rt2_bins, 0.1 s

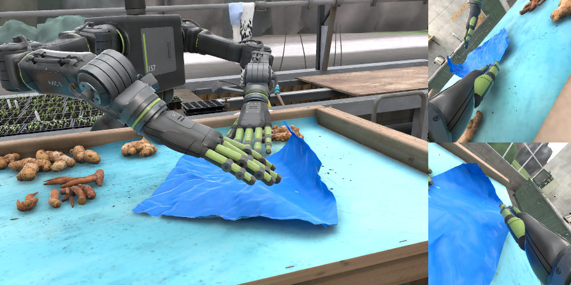R 573 -528 935, 15 4 -99, 94 31 16, 28, tips 56 104 74, 27 143 97, 4 152 105, -18 144 98, -40 123 85. L 497 -224 869, 6 -16 -99, -29 94 -17, 31, tips 55 -104 74, 26 -143 98, 4 -156 99, -18 -144 98, -39 -123 85. Camera 843 -971 1181, -48 82 -31, 87 49 -5

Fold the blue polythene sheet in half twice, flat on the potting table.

0 112 133 125 128 130 130 179 128 128 128 128 128 128 128 128 128 128 128 128 128 128 128 128 128 128 128 128 128 182 128 128 128 128 128 127 128 128 128 128 128 128 128 128 128
